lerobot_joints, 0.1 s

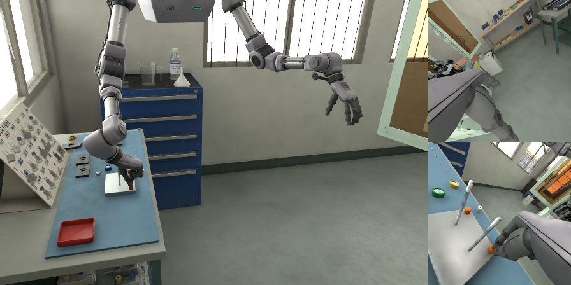R joints 15 19 52 54 -88 -121, 359 -349 56, -1 3 -100, -20 98 3, 0, tips 12 41 125, 21 49 125, 5 43 72, -11 40 64, -27 38 58. L joints 21 21 78 22 -63 -5, 593 424 266, 0 0 -100, -100 0 0, 96, tips 15 12 123, 26 -105 124, 5 -106 125, -16 -106 122, -40 -102 103. Torso joints 774. Base. Camera 1429 -627 703, -79 46 -41, 49 87 3
{"right_j1.pos": 14.8, "right_j2.pos": 19.0, "right_j3.pos": 51.8, "right_j4.pos": 54.3, "right_j5.pos": -87.7, "right_j6.pos": -121.5, "right_grip.pos": 0, "right_thumb_x.pos": 11.8, "right_thumb_y.pos": 41.0, "right_thumb_z.pos": 124.9, "right_index_x.pos": 20.5, "right_index_y.pos": 48.6, "right_index_z.pos": 125.1, "right_middle_x.pos": 5.0, "right_middle_y.pos": 43.4, "right_middle_z.pos": 72.1, "right_ring_x.pos": -11.4, "right_ring_y.pos": 40.4, "right_ring_z.pos": 64.0, "right_little_x.pos": -27.1, "right_little_y.pos": 37.7, "right_little_z.pos": 57.6, "left_j1.pos": 21.2, "left_j2.pos": 20.7, "left_j3.pos": 78.3, "left_j4.pos": 22.4, "left_j5.pos": -63.3, "left_j6.pos": -4.6, "left_grip.pos": 100, "left_thumb_x.pos": 15.0, "left_thumb_y.pos": 12.0, "left_thumb_z.pos": 123.1, "left_index_x.pos": 25.9, "left_index_y.pos": -105.4, "left_index_z.pos": 124.4, "left_middle_x.pos": 5.0, "left_middle_y.pos": -106.2, "left_middle_z.pos": 125.3, "left_ring_x.pos": -16.1, "left_ring_y.pos": -106.3, "left_ring_z.pos": 121.7, "left_little_x.pos": -39.7, "left_little_y.pos": -102.0, "left_little_z.pos": 103.2, "t1.pos": 774.5, "forward.pos": 0.0, "left.pos": 0.0, "turn_left.pos": 0.0}

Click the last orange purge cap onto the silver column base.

{"right_j1.pos": 10.1, "right_j2.pos": 20.7, "right_j3.pos": 63.5, "right_j4.pos": 55.9, "right_j5.pos": -91.6, "right_j6.pos": -115.2, "right_grip.pos": 0, "right_thumb_x.pos": 14.9, "right_thumb_y.pos": 32.5, "right_thumb_z.pos": 124.8, "right_index_x.pos": 21.5, "right_index_y.pos": 60.5, "right_index_z.pos": 126.5, "right_middle_x.pos": 5.0, "right_middle_y.pos": 43.4, "right_middle_z.pos": 73.4, "right_ring_x.pos": -11.4, "right_ring_y.pos": 40.5, "right_ring_z.pos": 65.6, "right_little_x.pos": -27.1, "right_little_y.pos": 37.9, "right_little_z.pos": 59.2, "left_j1.pos": 21.2, "left_j2.pos": 20.7, "left_j3.pos": 78.3, "left_j4.pos": 22.4, "left_j5.pos": -63.3, "left_j6.pos": -4.6, "left_grip.pos": 100, "left_thumb_x.pos": 15.0, "left_thumb_y.pos": 11.9, "left_thumb_z.pos": 123.1, "left_index_x.pos": 25.9, "left_index_y.pos": -105.4, "left_index_z.pos": 124.4, "left_middle_x.pos": 5.0, "left_middle_y.pos": -106.2, "left_middle_z.pos": 125.3, "left_ring_x.pos": -16.1, "left_ring_y.pos": -106.3, "left_ring_z.pos": 121.7, "left_little_x.pos": -39.7, "left_little_y.pos": -102.0, "left_little_z.pos": 103.2, "t1.pos": 774.5, "forward.pos": 0.0, "left.pos": 0.1, "turn_left.pos": 0.0}
